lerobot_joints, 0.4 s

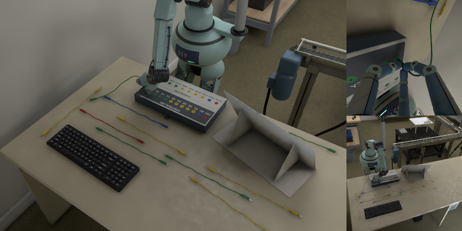R joints -11 52 104 -41 57 166, 381 -60 93, -31 -61 -73, -39 -62 68, 5, tips 0 -16 146, 8 2 142, -7 3 142. Torso joints 312. Base. Camera 1336 759 1147, -58 -39 -71, -56 83 0
{"j1.pos": -10.8, "j2.pos": 52.1, "j3.pos": 104.4, "j4.pos": -41.0, "j5.pos": 56.6, "j6.pos": 166.5, "grip.pos": 4, "thumb_x.pos": 0.0, "thumb_y.pos": -15.8, "thumb_z.pos": 146.0, "index_x.pos": 8.5, "index_y.pos": 1.7, "index_z.pos": 142.5, "middle_x.pos": -6.6, "middle_y.pos": 2.7, "middle_z.pos": 141.8, "t1.pos": 311.7, "forward.pos": 0.0, "left.pos": 0.0, "turn_left.pos": 0.0}

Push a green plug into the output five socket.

{"j1.pos": -10.6, "j2.pos": 53.2, "j3.pos": 104.0, "j4.pos": -41.2, "j5.pos": 55.8, "j6.pos": 166.7, "grip.pos": 7, "thumb_x.pos": 0.0, "thumb_y.pos": -16.5, "thumb_z.pos": 146.8, "index_x.pos": -10.5, "index_y.pos": -4.4, "index_z.pos": 130.3, "middle_x.pos": 11.8, "middle_y.pos": -3.6, "middle_z.pos": 129.0, "t1.pos": 311.0, "forward.pos": -0.2, "left.pos": 0.0, "turn_left.pos": 0.0}
